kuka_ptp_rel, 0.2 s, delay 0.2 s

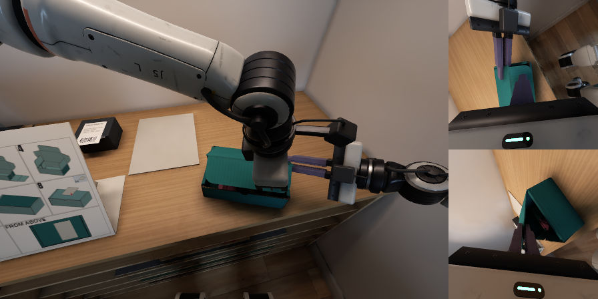R joints 50 83 -76 126 -37 14 49, 429 -148 131, 47 81 -36, -66 5 -75, 8. L joints 115 5 -103 109 -84 58 4, 361 -117 158, 19 -30 -94, -96 14 -24, 0. Torso joints 330. Base. Head 0 49. Camera 148 1 496, 66 0 -75, 0 -100 0

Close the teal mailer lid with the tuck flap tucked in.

R: PTP_REL {A1 -13.78, A2 -0.73, A3 11.16, A4 0.39, A5 12.52, A6 -1.16, A7 -19.31}
R: GRIP(3.4)
L: PTP_REL {A1 0.52, A2 -3.91, A3 -2.44, A4 1.95, A5 -7.72, A6 1.53, A7 8.62}
